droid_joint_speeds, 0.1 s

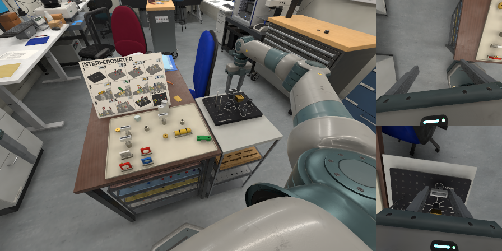R joints 77 60 -74 56 -98 90 -170, 642 -659 818, 0 0 -100, -26 -97 0, 63. L joints 84 55 -71 110 91 -104 54, 561 330 937, 0 0 -100, -1 -100 0, 128. Torso joints 614. Camera 124 -41 1338, 58 -34 -74, -50 -86 0

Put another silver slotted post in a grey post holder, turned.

[0.06, 0.00, 0.01, 0.02, -0.01, 0.06, 0.01, 0.51, 0.00, 0.00, 0.00, 0.00, 0.00, 0.00, 0.00, 0.00, 0.000]
